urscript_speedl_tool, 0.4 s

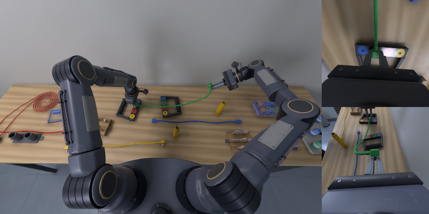R 310 597 534, -78 62 1, 1 0 100, 6. L -173 740 506, 0 100 0, -20 0 -98, 21. Base. Camera 784, 0 84 55, 100 0 0

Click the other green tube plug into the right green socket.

speedl(in_tool([0.000, -0.002, -0.001, 0.00, 0.00, 0.00]), a=5) # right
rq_move(254) # right
speedl(in_tool([0.001, 0.002, 0.034, 0.00, 0.00, 0.00]), a=5) # left
rq_move(254) # left
set_base([0.000, 0.000, 0.000])
